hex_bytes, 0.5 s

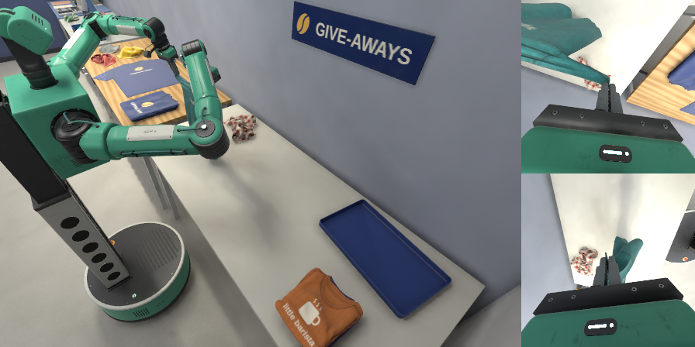R -194 526 1003, 20 96 18, -64 26 -72, 4. L -417 526 1286, 22 97 14, -73 7 68, 2. Base. Camera 950, 0 69 73, 100 0 0

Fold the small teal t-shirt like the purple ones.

7D27F57F97FF8097FEFFF7F882F8088088027FEFFF7FE6D87F9
